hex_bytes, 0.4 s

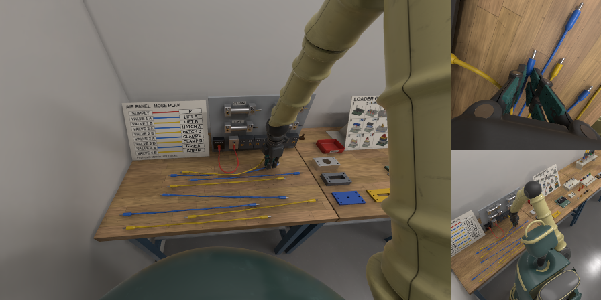R 224 560 496, 10 100 2, 23 0 -97, 12. Head 6 43. Camera 609, 0 68 73, 100 0 0

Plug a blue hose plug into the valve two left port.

7AB7B169185680A47FFFF800800
